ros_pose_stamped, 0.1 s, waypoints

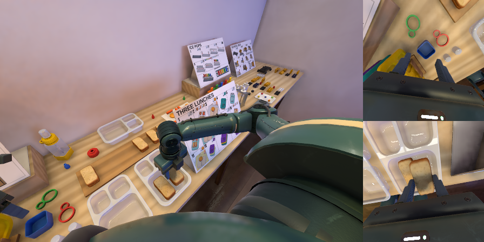R 338 -166 90, 0 0 -100, 18 -98 0, 45. L 476 290 130, 0 0 -100, -77 -64 0, 64. Base. Head -34 41. Camera 99 -47 582, 62 -42 -66, -56 -83 0
right_pose: {position: {x: 0.3384, y: -0.1663, z: 0.0901}, orientation: {x: 0.996, y: 0.089, z: 0.000, w: 0.001}}
right_gripper: {position: 0.0455}
left_pose: {position: {x: 0.4764, y: 0.2897, z: 0.1297}, orientation: {x: -0.906, y: 0.423, z: -0.002, w: 0.001}}
left_gripper: {position: 0.0635}
base: {forward: 0.0000, left: 0.0000, turn_left: 0.000}
head: {pan: -0.593, tilt: 0.724}

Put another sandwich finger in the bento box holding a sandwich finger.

right_pose: {position: {x: 0.3405, y: -0.1690, z: 0.0691}, orientation: {x: 0.995, y: 0.098, z: 0.000, w: 0.001}}
right_gripper: {position: 0.0407}
left_pose: {position: {x: 0.4760, y: 0.2895, z: 0.1300}, orientation: {x: -0.908, y: 0.419, z: -0.001, w: -0.001}}
base: {forward: 0.0005, left: -0.0002, turn_left: -0.001}
